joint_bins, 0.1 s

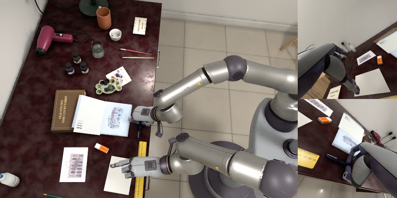R joints -21 69 62 113 -38 -110, 655 24 -6, 1 -7 -100, 100 -10 2, 0, tips 17 39 114, 24 61 115, 6 32 79, -11 28 70. L joints -6 36 104 50 -41 -51, 643 275 147, 44 15 -89, -84 -28 -47, 72, tips 17 12 135, 28 -115 137, 5 -37 98, -11 -31 89. Camera 587 462 1121, 5 -45 -89, -97 -23 7

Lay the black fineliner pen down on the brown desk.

128 128 128 128 128 128 0 128 128 127 128 130 129 128 128 128 128 128 128 128 128 128 128 128 128 173 128 128 128 128 128 128 128 128 128 128 128 128
